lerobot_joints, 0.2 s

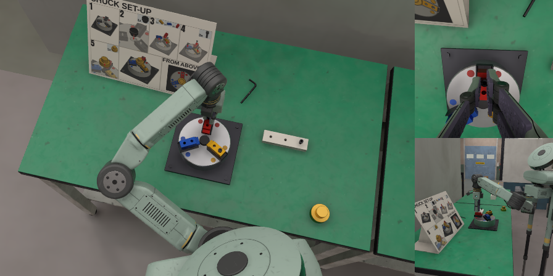R joints -52 108 68 106 66 105 -40, 658 -34 971, 0 -1 -100, -34 -94 0, 9. Torso joints 568. Base. Camera 124 72 2256, 34 -7 -94, -16 -99 1
{"j1.pos": -52.4, "j2.pos": 107.6, "j3.pos": 67.8, "j4.pos": 105.8, "j5.pos": 66.1, "j6.pos": 105.1, "j7.pos": -40.1, "grip.pos": 7, "t1.pos": 568.1, "forward.pos": 0.0, "left.pos": 0.0, "turn_left.pos": 0.0}

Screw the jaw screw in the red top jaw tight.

{"j1.pos": -52.3, "j2.pos": 107.7, "j3.pos": 67.8, "j4.pos": 105.6, "j5.pos": 66.1, "j6.pos": 105.1, "j7.pos": -9.5, "grip.pos": 0, "t1.pos": 567.7, "forward.pos": -0.2, "left.pos": 0.0, "turn_left.pos": 0.0}
